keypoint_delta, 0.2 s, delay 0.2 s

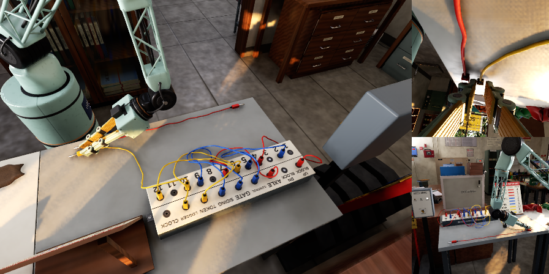R -397 672 463, -80 49 -33, 39 0 -92, 19. Base. Camera 700, 4 79 62, 100 -5 0

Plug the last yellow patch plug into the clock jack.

R498503500505501491498501508 B500500500
